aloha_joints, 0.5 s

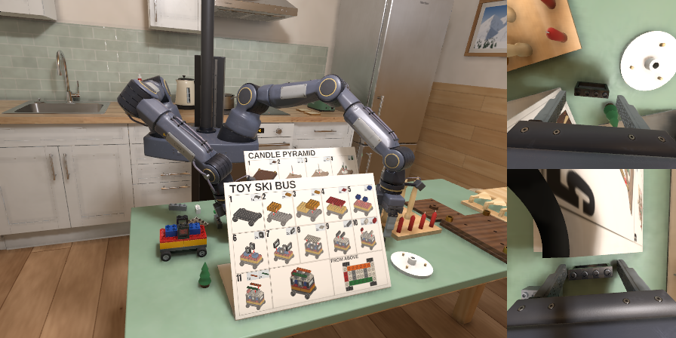R joints -9 90 32 66 -50 46 -57, 470 162 787, -13 30 -95, 92 38 0, 82. L joints 47 63 4 45 -21 59 50, 481 621 828, -1 0 -100, 100 -5 -1, 82. Torso joints 596. Base. Camera 1308 158 1298, -94 5 -34, 3 100 6
[0.816, 1.101, 0.070, 0.787, -0.362, 1.033, 0.878, 0.74, -0.163, 1.570, 0.566, 1.148, -0.877, 0.796, -0.997, 0.74, 0.596, 0.000, 0.000, 0.000]

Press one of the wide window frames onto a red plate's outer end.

[0.816, 1.101, 0.070, 0.787, -0.362, 1.033, 0.878, 0.74, -0.157, 1.569, 0.570, 1.152, -0.875, 0.793, -1.004, 0.48, 0.596, 0.000, 0.000, -0.001]
